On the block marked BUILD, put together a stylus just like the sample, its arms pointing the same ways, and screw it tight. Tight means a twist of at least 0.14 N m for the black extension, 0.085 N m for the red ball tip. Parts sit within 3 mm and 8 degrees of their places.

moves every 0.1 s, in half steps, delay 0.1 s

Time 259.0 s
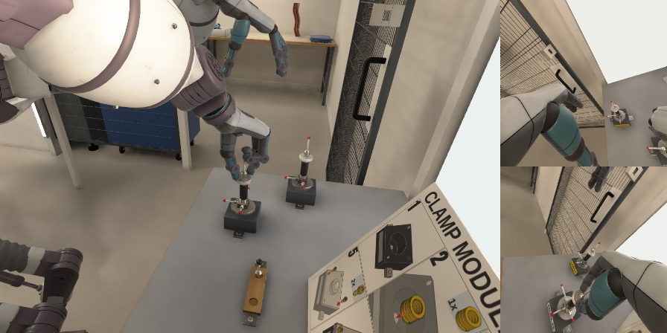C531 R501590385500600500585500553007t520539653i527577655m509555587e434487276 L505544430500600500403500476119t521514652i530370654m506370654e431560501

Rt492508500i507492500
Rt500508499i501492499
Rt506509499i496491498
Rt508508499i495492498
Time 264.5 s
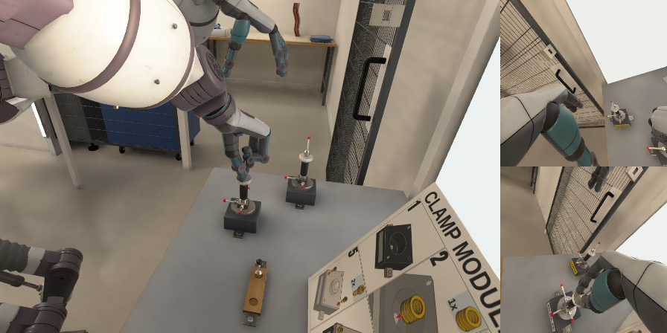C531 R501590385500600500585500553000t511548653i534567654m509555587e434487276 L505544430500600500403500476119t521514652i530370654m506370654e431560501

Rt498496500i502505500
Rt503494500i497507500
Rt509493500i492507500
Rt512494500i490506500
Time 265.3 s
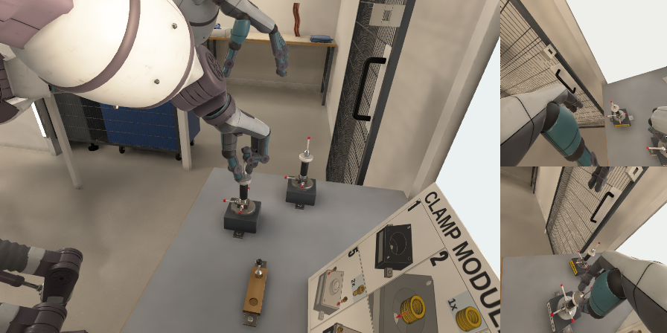C531 R501590385500600500585500553004t516541653i529576655m509554589e434487276 L505544430500600500403500476119t521514652i530370654m506370654e431560501

Rt504506500i497499500
Rt501505500i499497500
Rt500505500
Rt500499500i500497501
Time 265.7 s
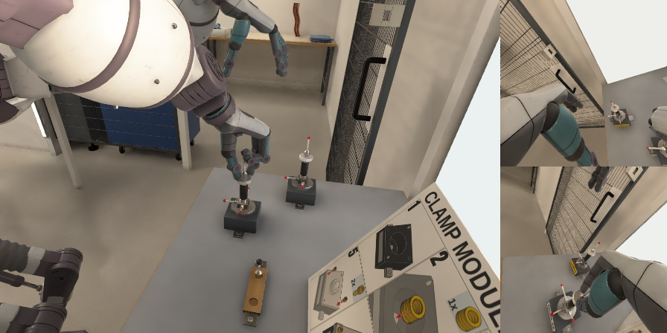C531 R500590385500600500585500553002t521542654i524575655m509554593e434487276 L505544430500600500403500476119t521514652i530370654m506370654e431560501

Rt500499500i500496501
Ri501495500
Rt500504499i500497499
Rt501508498i501495498m500500497
Rt501509498i501495498m500499496
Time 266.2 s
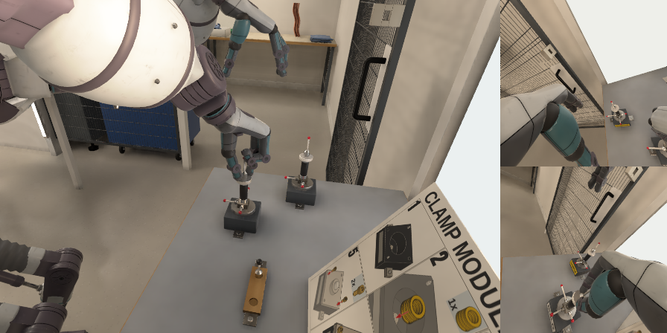C531 R501590385500600500585500553002t521541654i524573656m509554593e434487276 L505544430500600500403500476119t521514652i530370654m506370654e431560501

Ri501494498
Rt500505499i500495499m500500496
Rm500500496
Ri501496499
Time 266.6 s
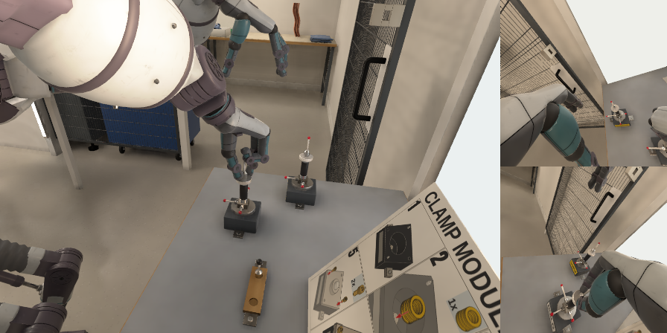C531 R500590385500600500585500553000t521543653i524573655m509554589e434487276 L505544430500600500403500476119t521514652i530370654m506370654e431560501

Rm500501498
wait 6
Rt501503499i501497499m500500502
Rt500496500i501504500m500500503
Rt498496500i502505500m500500504
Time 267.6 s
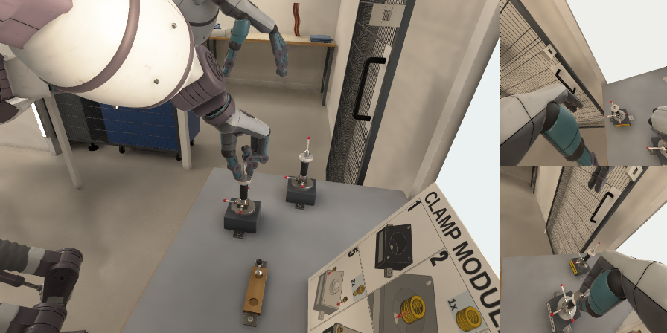C531 R501590385500600500585500553001t521542654i525573655m509555586e434487276 L505544430500600500403500476119t521514652i530370654m506370654e431560501

Rt493498500i506503500m500500503
Rt489503500i510498500m500501503
Rt487507500i511493500
Rt491508500i507492500m500500502
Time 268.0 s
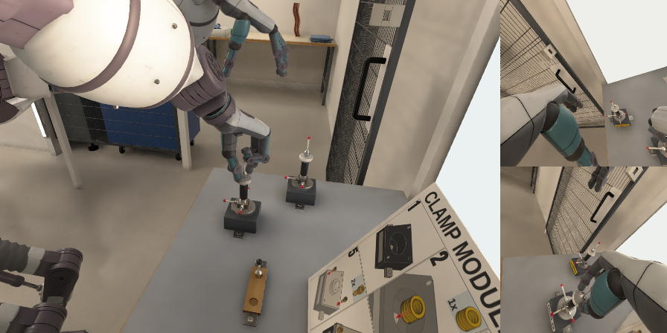C531 R501590385500600500585500553004t513541654i533576655m509555590e434487276 L505544430500600500403500476119t521514652i530370654m506370654e431560501

Rt499508500i502492500m500500502
Rt506508499i497492498
Rt509508499i495491498m500500502
Rt508504499i495495498
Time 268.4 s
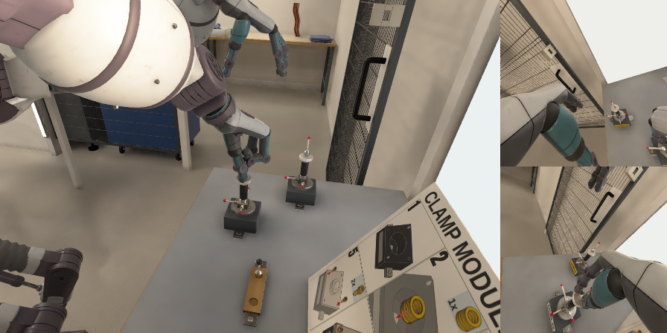C531 R501590385500600500585500553000t509549654i537568656m509556592e434487276 L505544430500600500403500476119t521514652i530370654m506370654e431560501

hold
Rt508503500i496495498
Rt508504499i495495497
Rt510504499i495495497
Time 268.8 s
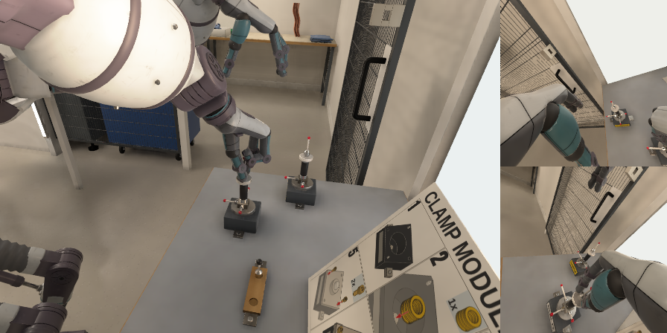C531 R501590385500600500585500553000t511548654i533570656m509555593e434487276 L505544430500600500403500476119t521514652i530370654m506370654e431560501

Rt511504498i495494497
Rt511505498i495493497
Rt510506498
Rt509507498i497492498
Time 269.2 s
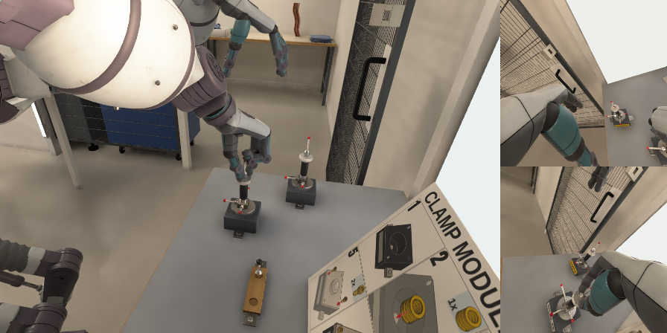C531 R501590385500600501585500553000t517544653i527573656m509555593e434487276 L505544430500600500403500476119t521514652i530370654m506370654e431560501

Rt505498500i498501500m500501501
Rt504494500i499504500
hold
Rt497497500i504503500
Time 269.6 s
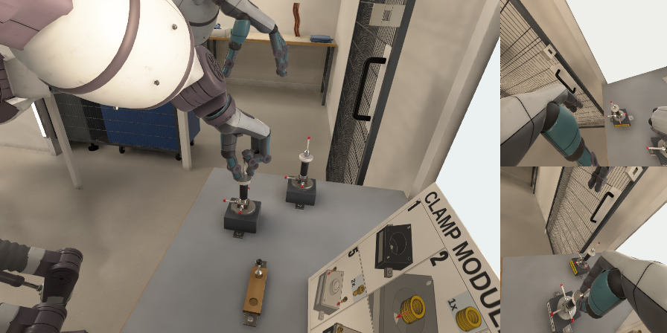C531 R501590385500600501585500553003t521542653i524575656m509556594e434487276 L505544430500600500403500476119t521514652i530370654m506370654e431560501

Rt490501500i509499500
Rt486506500i513494500
Rt488508500i511492500
Rt495508500i504492499
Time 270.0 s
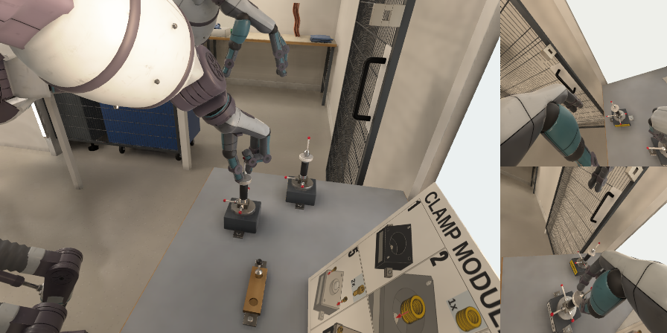C531 R501590385500600500585500553003t510542654i535574656m509556594e434487276 L505544430500600500403500476119t521514652i530370654m506370654e431560501

Rt503509500i498492499
Rt508509499i495492498
Rt508505500
Ri496495498
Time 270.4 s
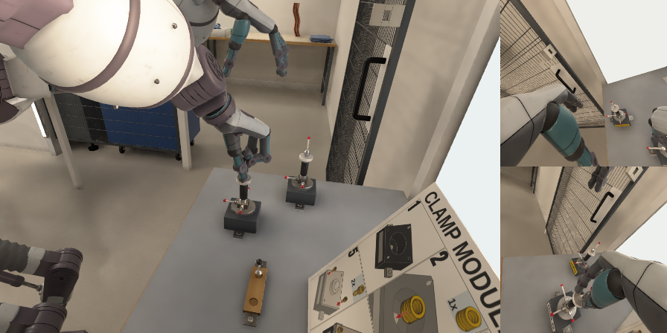C531 R500590385500600500585500553000t509549654i536568656m509556594e434487276 L505544430500600500403500476119t521514652i530370654m506370654e431560501

Rt508504500i496495498
Rt508504499i495495498
Rt510503498i495495497
Rt511503498i494494497
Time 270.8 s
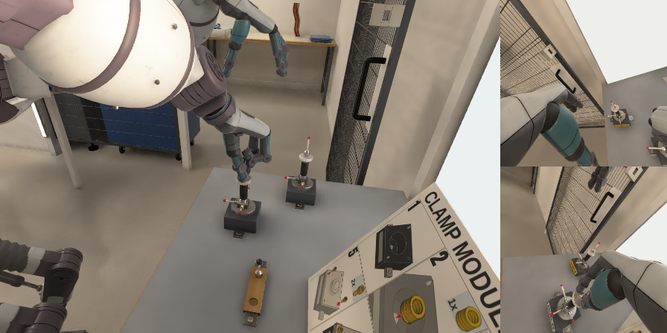C531 R501590385500600501585500553000t511548654i532571656m509556594e434487276 L505544430500600500403500476119t521514652i530370654m506370654e431560501

Rt511504498i495494497
Rt511505498i495493497
Rt510506498
Rt506507499
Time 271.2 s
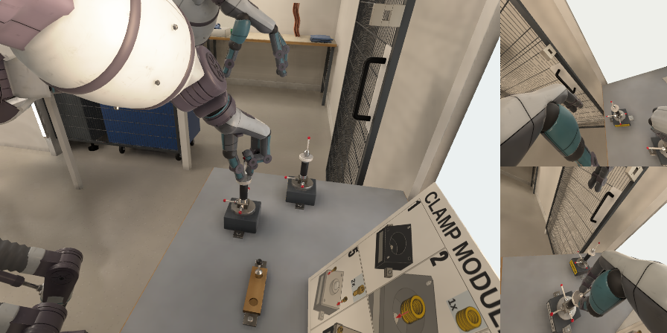C531 R501590385500600500585500553000t517544653i525573656m509556594e434487276 L505544430500600500403500476119t521514652i530370654m506370654e431560501

Rt505503500i500496499
Rt504497500i500502500
Rt504494500i499505500
Ri500504500
Rt500497500
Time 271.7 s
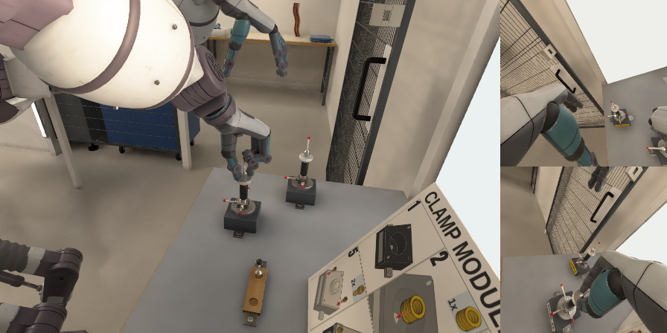C531 R501590385500600500585500553005t521541653i524575655m509556594e434487276 L505544430500600500403500476119t521514652i530370654m506370654e431560501

Ri501501500
Rt499500500
Rt501500500i499500500
Rt500499500m500499499
Rt500500499m500498499
Rt499501500
R500502500t500498500i500502499e504508496
